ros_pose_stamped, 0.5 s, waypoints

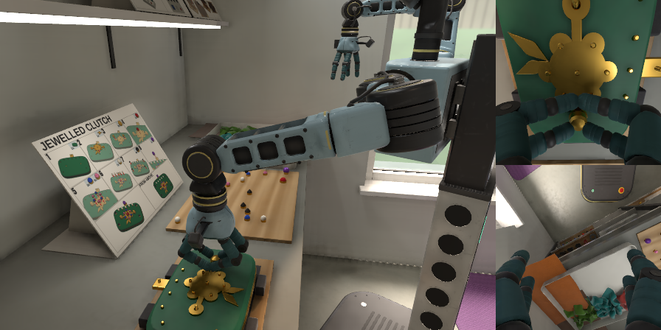R 365 -248 327, 0 0 -100, 0 100 0, 112, tips 19 -66 131, 19 66 131, -19 66 131, -19 -66 131. L 216 624 60, 0 0 -100, 89 45 -1, 0, tips 19 6 108, 19 -7 108, -19 -12 108, -19 12 108. Base. Camera -167 1001 476, 58 -73 -36, -78 -62 0
right_pose: {position: {x: 0.3647, y: -0.2478, z: 0.3272}, orientation: {x: 0.000, y: -1.000, z: -0.001, w: 0.001}}
right_gripper: {position: 0.1117}
right_thumb: {thumb_x: 0.0186, thumb_y: -0.0658, thumb_z: 0.1312}
right_index: {index_x: 0.0186, index_y: 0.0657, index_z: 0.1312}
right_middle: {middle_x: -0.0186, middle_y: 0.0657, middle_z: 0.1312}
right_ring: {ring_x: -0.0186, ring_y: -0.0657, ring_z: 0.1312}
left_pose: {position: {x: 0.2157, y: 0.6241, z: 0.0598}, orientation: {x: -0.526, y: -0.851, z: 0.003, w: 0.000}}
left_gripper: {position: 0.0000}
left_thumb: {thumb_x: 0.0186, thumb_y: 0.0060, thumb_z: 0.1081}
left_index: {index_x: 0.0186, index_y: -0.0069, index_z: 0.1079}
left_middle: {middle_x: -0.0186, middle_y: -0.0120, middle_z: 0.1081}
left_ring: {ring_x: -0.0186, ring_y: 0.0124, ring_z: 0.1084}
base: {forward: 0.0000, left: 0.0000, turn_left: 0.000}

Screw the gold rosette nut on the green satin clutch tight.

right_pose: {position: {x: 0.3645, y: -0.2475, z: 0.3272}, orientation: {x: 0.000, y: -1.000, z: -0.001, w: 0.001}}
left_pose: {position: {x: 0.2321, y: 0.6235, z: 0.0577}, orientation: {x: -0.851, y: -0.526, z: 0.001, w: 0.000}}
left_gripper: {position: 0.0001}
left_thumb: {thumb_x: 0.0186, thumb_y: 0.0053, thumb_z: 0.1074}
left_index: {index_x: 0.0186, index_y: -0.0054, index_z: 0.1069}
left_middle: {middle_x: -0.0186, middle_y: -0.0099, middle_z: 0.1069}
left_ring: {ring_x: -0.0186, ring_y: 0.0095, ring_z: 0.1070}
base: {forward: -0.0001, left: 0.0001, turn_left: 0.000}
